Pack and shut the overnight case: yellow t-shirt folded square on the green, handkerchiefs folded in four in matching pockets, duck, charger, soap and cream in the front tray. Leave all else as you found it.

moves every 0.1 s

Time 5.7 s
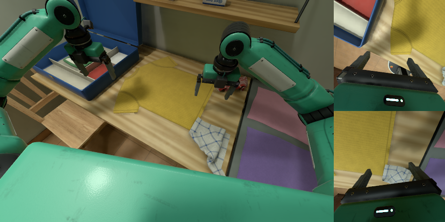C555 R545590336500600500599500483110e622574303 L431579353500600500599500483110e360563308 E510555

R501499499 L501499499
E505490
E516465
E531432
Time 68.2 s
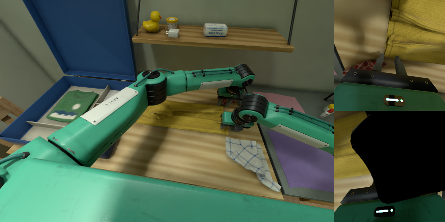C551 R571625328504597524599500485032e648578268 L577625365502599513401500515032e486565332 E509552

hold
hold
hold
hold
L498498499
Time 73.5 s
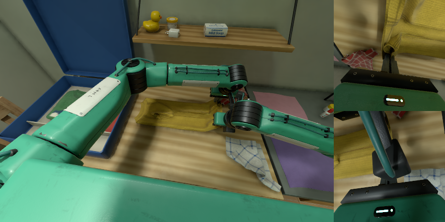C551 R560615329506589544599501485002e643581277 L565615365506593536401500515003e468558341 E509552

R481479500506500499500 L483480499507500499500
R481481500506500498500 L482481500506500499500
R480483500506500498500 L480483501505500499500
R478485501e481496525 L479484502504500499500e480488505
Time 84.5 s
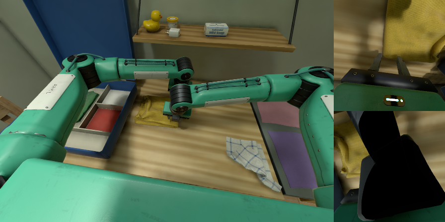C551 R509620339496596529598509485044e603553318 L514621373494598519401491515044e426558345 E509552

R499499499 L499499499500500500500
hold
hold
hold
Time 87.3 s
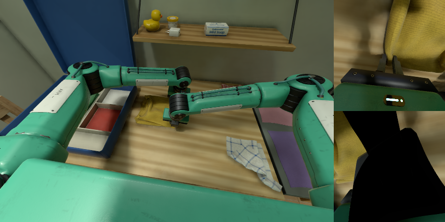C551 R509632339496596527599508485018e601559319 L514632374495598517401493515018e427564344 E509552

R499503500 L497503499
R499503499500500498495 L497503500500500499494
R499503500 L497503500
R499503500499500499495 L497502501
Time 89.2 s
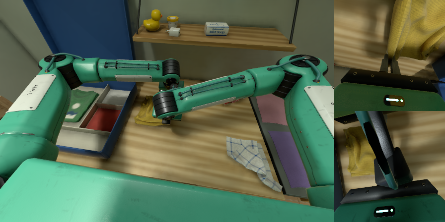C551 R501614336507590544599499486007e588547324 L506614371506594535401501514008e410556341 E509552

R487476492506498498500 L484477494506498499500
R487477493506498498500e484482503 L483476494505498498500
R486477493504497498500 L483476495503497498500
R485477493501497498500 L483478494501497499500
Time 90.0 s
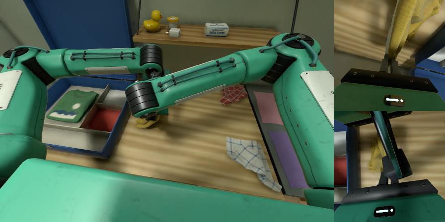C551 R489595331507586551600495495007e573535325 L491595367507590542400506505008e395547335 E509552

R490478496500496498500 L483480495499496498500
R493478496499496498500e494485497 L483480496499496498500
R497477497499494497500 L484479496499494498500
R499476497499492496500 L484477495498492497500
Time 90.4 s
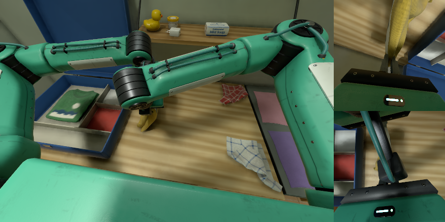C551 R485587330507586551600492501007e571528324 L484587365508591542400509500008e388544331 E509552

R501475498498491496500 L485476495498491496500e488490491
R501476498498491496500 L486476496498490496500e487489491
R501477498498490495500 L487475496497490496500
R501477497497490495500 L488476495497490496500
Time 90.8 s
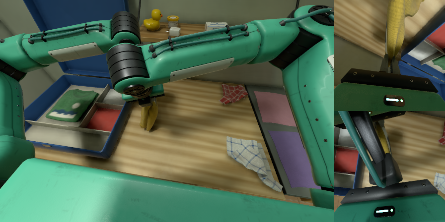C551 R485576330505587549598486514007e572522322 L477576364508591540402514486008e382539327 E509552

R501480498497490495500 L489479496498490495500
R501484499498491496500 L491483497498491496500
R501490499499494497500 L495490498498494498500
hold
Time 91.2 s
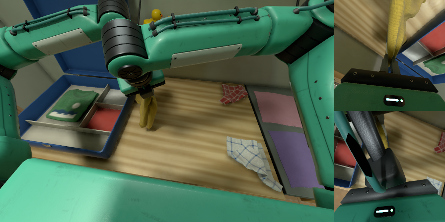C551 R485568330505588546594480529007e573519321 L473568362508593537406520471008e380537325 E509552

hold
hold
hold
hold
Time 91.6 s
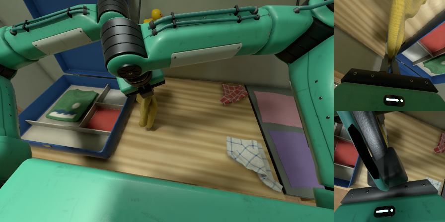C551 R485568330505588546594480529007e573519321 L473568362508593537406520471008e380537325 E509552

R501499498
hold
R501500498
hold
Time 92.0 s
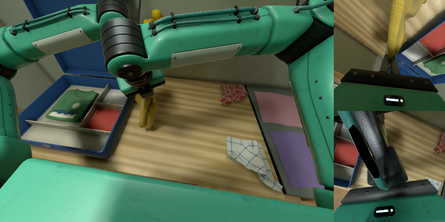C551 R485568329505588546594480529007e573519321 L473568362508593537406520471008e380537325 E509552

R501499498
hold
hold
hold
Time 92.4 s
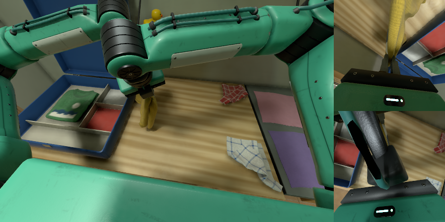C551 R485569329505588546594480529007e573519321 L473568362508593537406520471008e380537325 E509552

hold
hold
hold
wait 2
L501498499
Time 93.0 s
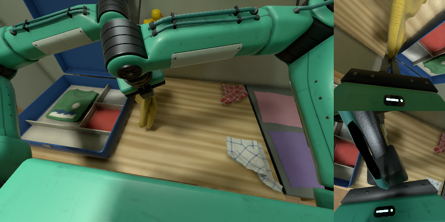C551 R485569329505588546594480529007e573519321 L473568362508593537406520471008e380537325 E509552

R501495499e502495500 L501494499e500495500
R501487499e502487500 L501487499e500488500
R501479498e502481500 L501479499e500482500
R501474497e501479500 L501474498e500479500
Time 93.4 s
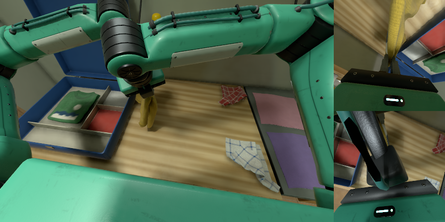C551 R485568329505588546594480529007e573518321 L473568362508593537406520471008e380537325 E509552

R501473498e501479500 L501473499e500479500
R501476499e501480500 L501477499e500480500
R501481499e501483500 L501482499e500483500
R501484499e501485501 L500484499e500485500
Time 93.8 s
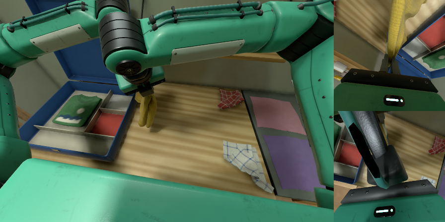C551 R485567329505588546594480529007e573516321 L473566362508593537406520471008e380535325 E509552

R501483499e501484501 L501482499e500484500
R501481498e501482501 L501481499e500483500
R501483498e501483501 L501484498e499483500
Re501490502 L501491498e499489500
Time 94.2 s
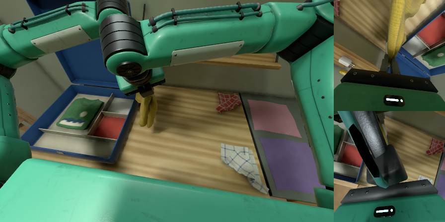C551 R485568329505588546594480529007e573518321 L473568362508593537406520471008e380536325 E509552

R501498498 L501497499
hold
hold
hold
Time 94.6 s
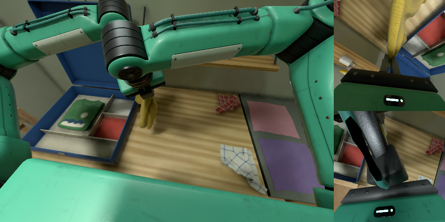C551 R485569329505588546594480529007e573519321 L473569362508593537406520471008e380537325 E509552

R501498498
B500500501
B500502509
B500505521
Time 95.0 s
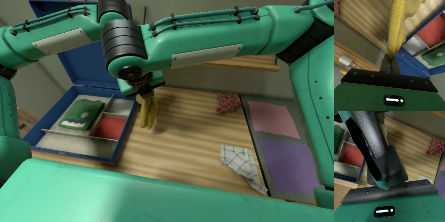C551 R485569329505588546594480529007e573519321 L473569362508593537406519471008e379537325 E509552

B500508534
R498499498500500500500 B500511546
B500513556
B500515565
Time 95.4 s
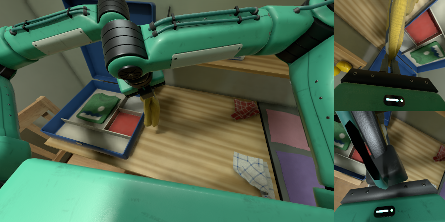C551 R485569329505589546594480529007e573519321 L473569362508593537406520471008e379537325 E509552

B499517571
B499517574
B499518576
B499517574
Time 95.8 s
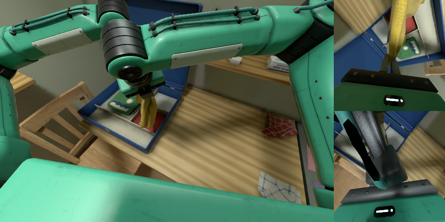C551 R485569329505589546594480529007e570519323 L473569362508593537406520471008e376537321 E509552

B499517571
B500515564
B500513555
R502499499 B500510545
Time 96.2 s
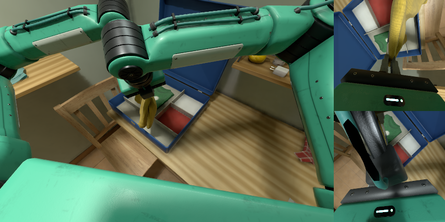C551 R485569329505589546594480529007e574519321 L473569362508593537406520471008e380537325 E509552

B500507533
B500505520
hold
hold
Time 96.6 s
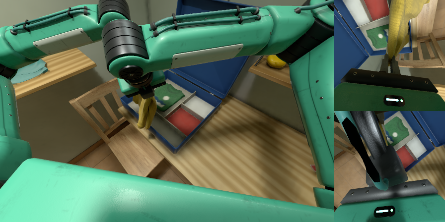C551 R486569329505588546594480529007e574519321 L473569362508593537406520471008e380537325 E509552

hold
hold
hold
hold
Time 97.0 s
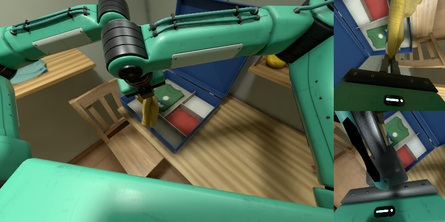C551 R485569329505589546594480529007e573519321 L473569362508593537406520471008e379537325 E509552

hold
R502499499
hold
hold
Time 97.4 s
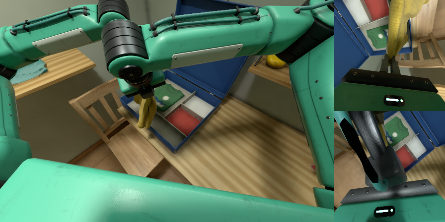C551 R485569329505589546594480529007e574519321 L473569362508593537406520471008e380537325 E509552

hold
hold
hold
hold
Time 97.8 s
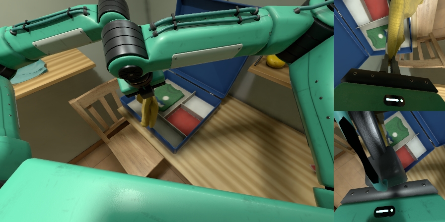C551 R485569329505589546594480529007e574519321 L473569362508593537406520471008e380537325 E509552

hold
hold
hold
hold
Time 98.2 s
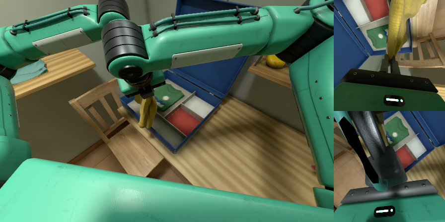C551 R485569329505589546594480529007e574519321 L473569362508593537406520471008e380537325 E509552

hold
hold
hold
hold
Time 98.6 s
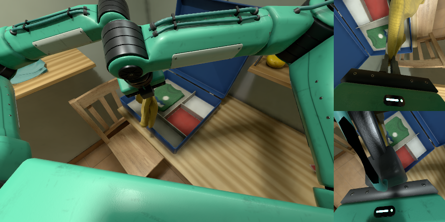C551 R485569329505589546594480529007e574519321 L473569362508593537406520471008e380537325 E509552

hold
hold
hold
R504499508499498498500 L502499507499498498500
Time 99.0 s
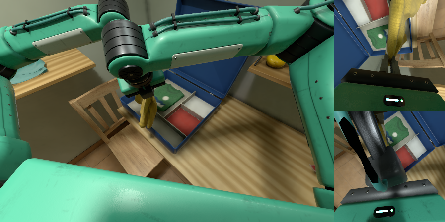C551 R485569329505589546594480529007e574519321 L473569362508593537406520471008e380537325 E509552

R508500518497497495500 L503500516498497495500
R510500525497496494500 L504500522497496494500
R509500526497496494500 L503500523497496494500
R509500525497496494500 L504498523497496494500
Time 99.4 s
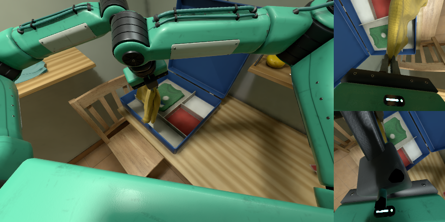C551 R488569339510590543590474534007e576520321 L474569371514593533410526465007e380539326 E509552

R509500525497496495500 L504498523497496495500
R509499526497496495500 L504499524497496495500
R510499527497496494500 L504500525498496494500
R510499527498495494500 L504500524498496494500
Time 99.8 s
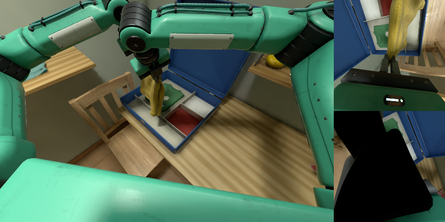C551 R492570351515591538586469541007e576521322 L475569382520593530414531459007e383542328 E509552

R510499528498495494500e499499500 L504499523497496494500e508502505
R511499528497496494500 L505499523497496494500
R512499527497496495500 L506498523498496494500
R512500526497496495500 L507500523498496494500
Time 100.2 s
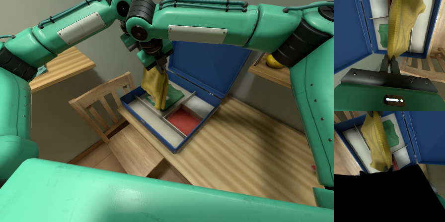C551 R496570362520591536580464547007e576521322 L477569392526593527419536453007e387543330 E509552

R513500526498496494500 L508500523498496495500
R514500525498496495500 L508501522498496496500
R514499524498496497500 L509501521498496497500
R515500524499497499500e501503501 L511501521498497498500
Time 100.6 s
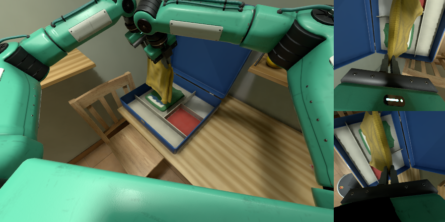C551 R502570376524591533574460554007e575523322 L480570403531592524425539446007e393544334 E509552

R517502525499497500500e503504501 L512502522499497500500
R518504526499497500500e504507501 L513503524499497500500
R519505526499497500500e503509502 L514503524499497500500
R518504526499497500500e501508502 L515505524499497500500
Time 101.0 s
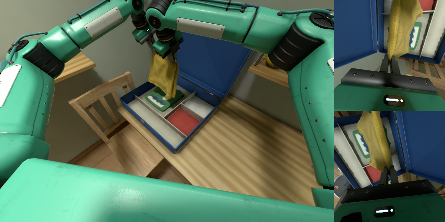C551 R509572387523592532572462558007e576525322 L485572414530592523428538442007e403544339 E509552

R517504525498497500500 L515505523499497500500
R517506524498497500500 L515505523499497500500
R517506524499497500500 L515505522499497500500
R517506522499497500500 L515505520499496500500
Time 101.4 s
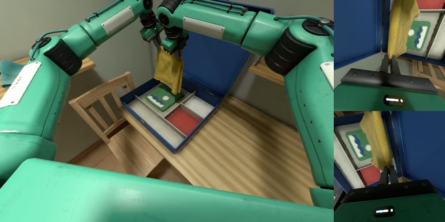C551 R516575399522593530569463562007e576528323 L491575424529593522430537439007e416544342 E509552

R516506521499497500500 L514505520499496500500e537496507
R515505520499497500500 L512504519499497500500
R514503519499497500500 L510502517499497501500
R512503517499497500500 L509503515499497500500
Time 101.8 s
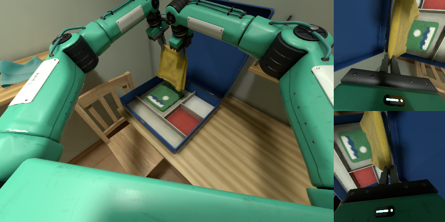C551 R522577408520594529567465566007e575531324 L497577433528594521433535434007e430542344 E509552

R509503514499497500500 L508502512500497500500
R506501507 L505501506500498500500
hold
hold
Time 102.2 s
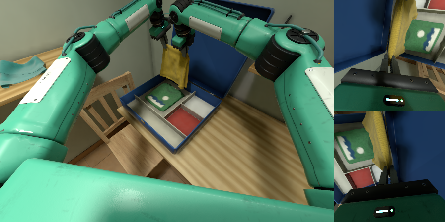C551 R524578412520594528565466568007e573533324 L499578437528594520435534432007e438542345 E509552

L499498497
hold
hold
hold
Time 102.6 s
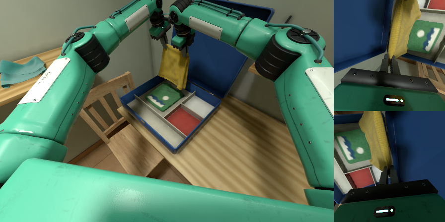C551 R524578412520594529565466568007e573533324 L499578437528594521435534432007e438542345 E509552

R500499498 L500499497
R499499498
hold
hold
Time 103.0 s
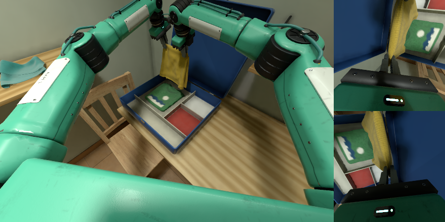C551 R524578412520594529565466568007e573533324 L499578437528594521435534432007e437542345 E509552

hold
hold
L500498497
hold
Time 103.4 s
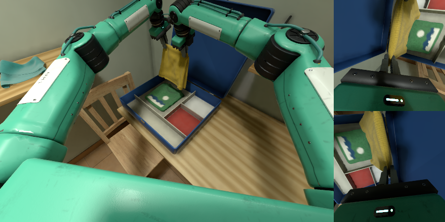C551 R524578412520594529565466568007e573533324 L499578437528594521435534432007e437542345 E509552

hold
hold
hold
hold
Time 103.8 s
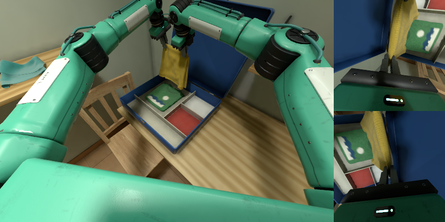C551 R524578412520594529565466568007e573533324 L499578437528594521435534432007e437542345 E509552

hold
L500499498
hold
hold
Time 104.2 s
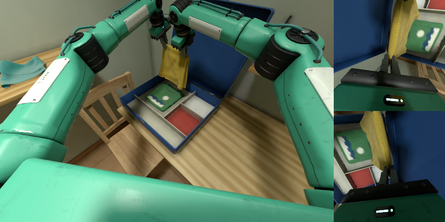C551 R524578412520594529565466568007e573533324 L499578437528594521435534432007e437542345 E509552

hold
hold
hold
R503504502501500499500 L502503502501500499500
R505509506502500497500e493503500 L505508506503500498500
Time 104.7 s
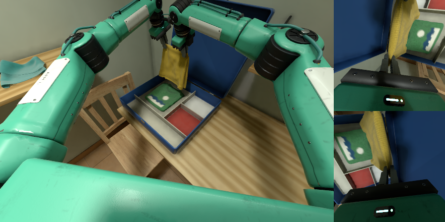C551 R524579413520593529565465567007e573533325 L499579437528593521435535433007e438542345 E509552

R506512508503500497500 L507511508503500497500
R506511509503500497500 L506512508503500497500
R506512509503499497500 L506512508503499497500
R506511508503499497500 L507512508504500497500
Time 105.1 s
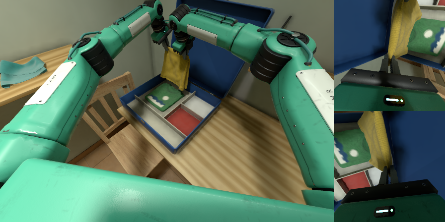C551 R526584417524591533564460566007e570535325 L501584441532592525436540434007e441546345 E509552

R507511507503500497500 L506512507504500497500
R506512506503500497500 L505512505503500497500
R504512504503500497500 L504512502503500497500
R502512502503500497500 L503513500503500497500
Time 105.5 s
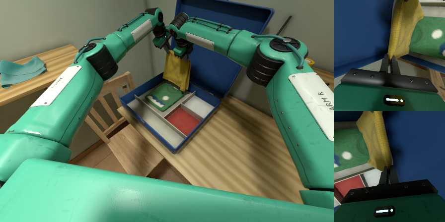C551 R529590421528589537561454564007e569538325 L504590445536588529438546436007e442550345 E509552

R501513499 L499512498
R499513497502500499500 L497513496501499499500
R498513495 L496513494
R496513494 L496513493501500499500
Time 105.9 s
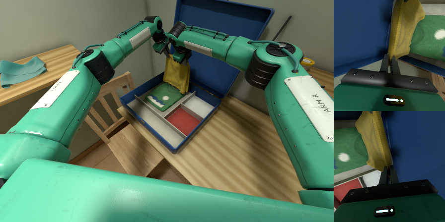C551 R528596421530587539561451562007e570541326 L503597444538587531440549437007e437555345 E509552

R495514493500499499500 L495513493e490508498
R495514492 L495512493501500499500
R495513491501500499500 L494511491501500499500
R494512490502500499500e497504501 L493512489502500499500
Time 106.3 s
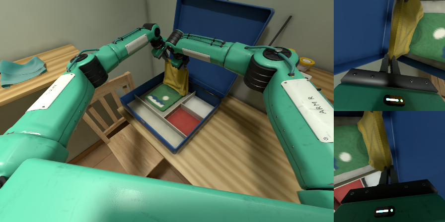C551 R526603418531586540560450562007e570544326 L501602442539586533440550438007e430558344 E509552

R492512489502500498500 L491511487502500498500
R490511487502500498500 L489510487
R489512485 L488511486501500499500
R489512486501500499500 L488511487502500498500
